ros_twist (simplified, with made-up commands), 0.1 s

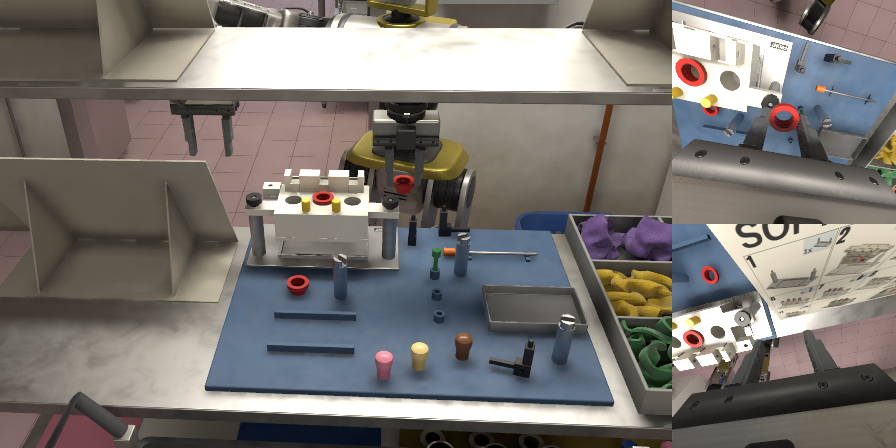R 491 -201 1112, 1 0 -100, 34 -94 0, 54. L 396 135 1072, 0 0 -100, -34 94 1, 37. Base. Camera 1380 448 1637, -77 -35 -54, -40 91 -2

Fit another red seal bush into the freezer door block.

right_twist: {linear: {x: 0.000, y: 0.000, z: 0.000}, angular: {x: 0.00, y: 0.00, z: 0.00}}
right_gripper: {position: 0.054}
left_twist: {linear: {x: 0.029, y: -0.201, z: -0.005}, angular: {x: 0.00, y: 0.00, z: 0.00}}
left_gripper: {position: 0.032}
cmd_vel: {linear: {x: 0.000, y: 0.000}, angular: {z: 0.00}}
